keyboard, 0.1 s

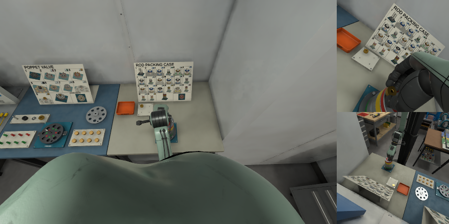R -54 753 417, 0 100 0, 1 0 100, 17, tips 16 37 148, 31 72 149, 9 74 149, -13 49 71. Base. Head 34 58. Camera 945, 0 85 53, 100 0 0

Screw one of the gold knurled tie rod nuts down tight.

> e7 x15 ring 0 0 -1
